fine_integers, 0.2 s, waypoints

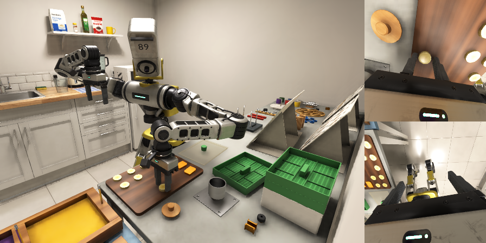R 281 -111 262, 0 0 -100, 0 -100 0, 110. L 365 342 31, 0 0 -100, -19 -98 0, 41. Base. Camera 809 716 486, -78 -51 -35, -55 83 0
28097,-11084,26174,-31412,3,-2,11000,36487,34231,3076,31248,-2917,29,4075,0,0,0

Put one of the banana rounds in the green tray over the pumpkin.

28101,-11089,26172,-31411,5,0,11000,36486,34231,2576,31261,-2781,29,4075,0,-3,3
